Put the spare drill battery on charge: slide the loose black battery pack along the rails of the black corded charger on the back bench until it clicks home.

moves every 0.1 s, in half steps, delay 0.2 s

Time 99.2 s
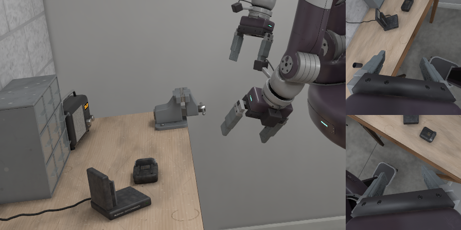C517 R545595667463590478435492576094e605502638 L530614564451573548587538532094e586509544

hold
R492504499496502500500
R479514496488506503500
R459530495479512507500 L500498500
R438546491469520510500
R424558491467524510500
R418566492471524508500
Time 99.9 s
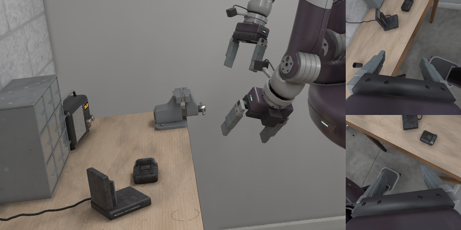C517 R536602665457585469443501582094e595503649 L530614564451573548587538532094e586509544

R419572494479524507500
R423576495487524506500
R427578495492522503500
R429578497498520500500
R431580498506518499500
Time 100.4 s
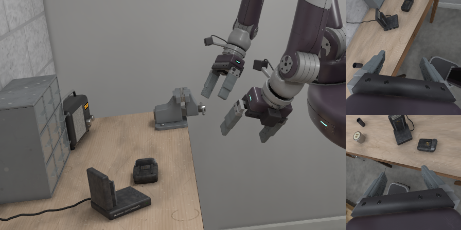C517 R515623664448577464461516591094e570515666 L529614564451573547587538532094e586509544

R433582498510518499500
R434584500512516499500
R436586500514516498500
R439584499516516498500
R444578501516514498500
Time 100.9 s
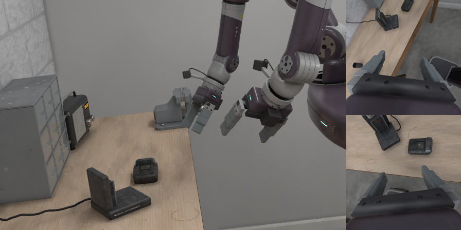C517 R498645663446581476473511596094e553530667 L529614564451573547587538532094e586509544

R456564499514512498500
R470542500510508501500
R486520500506504501500
R496506500
hold
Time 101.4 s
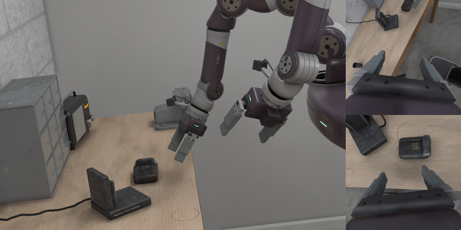C517 R486663664447584490483500598094e541548662 L529614564451573547587538532094e586509544

hold
hold
hold
hold
R504496500
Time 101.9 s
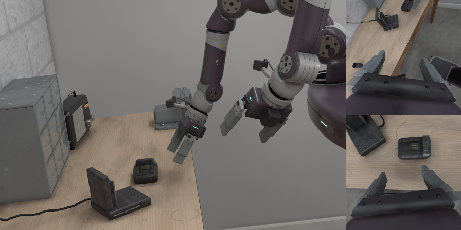C517 R486663663447584491483500598094e541548662 L529614564451573547587537532094e586509544

hold
hold
hold
R496508499500500500460
R492518499500502500460
R486534498500502500460
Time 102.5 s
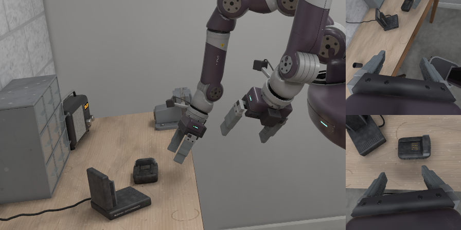C517 R486663664447584491483500598094e540549662 L529614564451573547587538532094e586509544

R479548494500502502460
R475550495500502502460
R471542495500502500485
R467528492
R462514487
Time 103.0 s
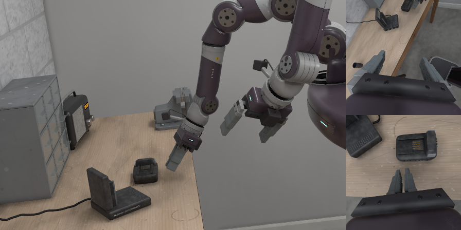C517 R480674663446584491484500599004e535561661 L529614564451573547587538532094e586509544

R456502483500500502500
R454496484
R452496486
R448496490
R449496496
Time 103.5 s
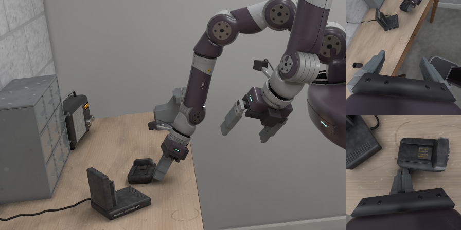C517 R468678659446584492485500599004e530566657 L529614564451573547587538532094e586509544

R450496500498500500500
R450496506
R453498512
R456498516500500500500
R462494519
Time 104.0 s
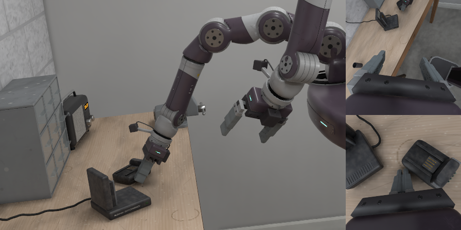C517 R454678659446584491485500599004e524571657 L529614564451573547587538532094e586509544

R478480519500500500500
R496464515
R515444508
R527434503
R526444501
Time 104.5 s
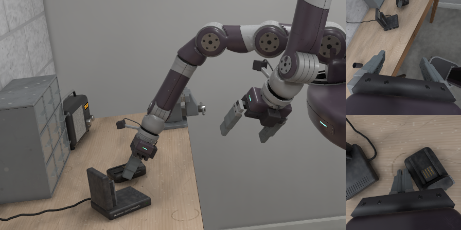C517 R447673664446584491485501599004e524568660 L529614564451573547587538532094e586509544

R520464500
R512482501
hold
R504498500
hold
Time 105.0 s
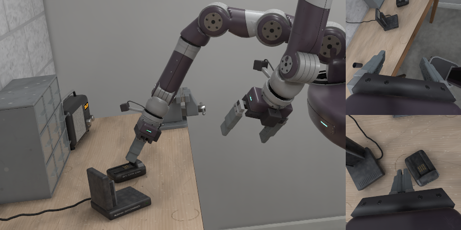C517 R451662665446584491485500599004e526559660 L529614564451573548587537532094e586509544

hold
hold
hold
R504498498
hold
R504498500
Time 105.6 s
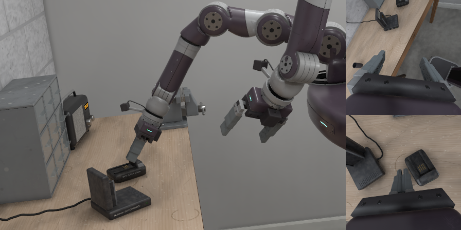C517 R452662664446584491485501599004e526558660 L529614564451573547587538532094e586509544

hold
hold
R510498513498494502540
R518498530497486506540
R527498553495474511540
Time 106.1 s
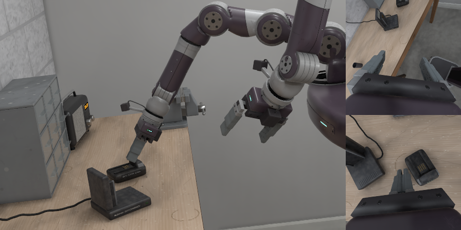C517 R452662665446584490483501599004e526558661 L529614564451573548587537532094e586509544

R535496574492466517540
R538498582493464521540
R538500576493466523520
R529504553496476519500
R516504528497488512500 L502500498
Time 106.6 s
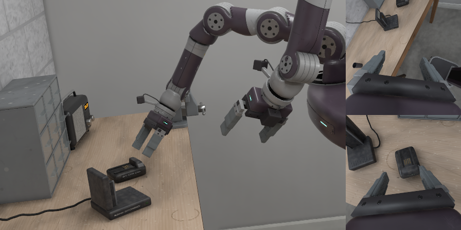C517 R461662683440573468455502589094e533563681 L529614564451573548587538532094e586509544

R505500509499496506500
hold
hold
R504498500
R502500500
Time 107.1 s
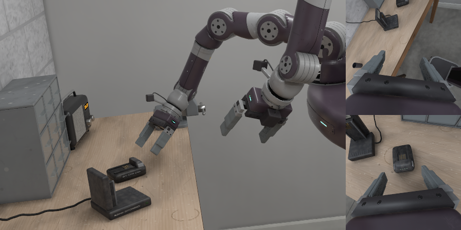C517 R462663687437569464450500587094e535567685 L529614564451573547587537532094e586509544

R496506497
R489514489
R480526484500502500500
R474538481
R471540479
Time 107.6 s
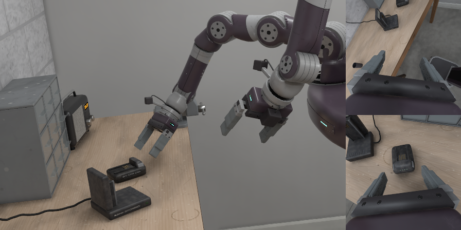C517 R460667686437569464451500587094e533571684 L529614564451573547587538532094e586509544

R471538479502502502500
R474530483
R480520486500502500500
R489512491
R495506495
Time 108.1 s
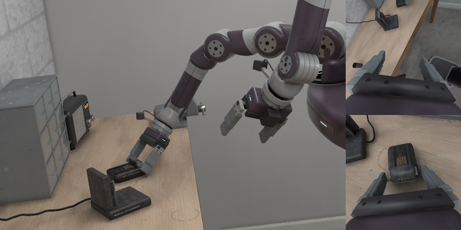C517 R452677681437570465452500587094e530583680 L529614564451573547587538532094e586509544

hold
hold
hold
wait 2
R500496500
hold
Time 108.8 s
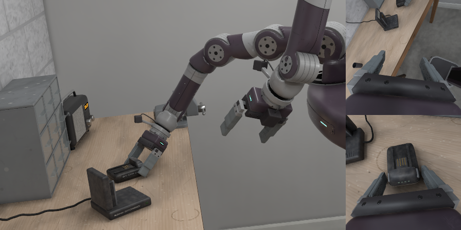C517 R451678681437570465452500588094e530585680 L529614564451573547587538532094e586509544

hold
hold
R502498498500500500460
R502498498500500500460
R502496498500500500460
R502496498500500500490
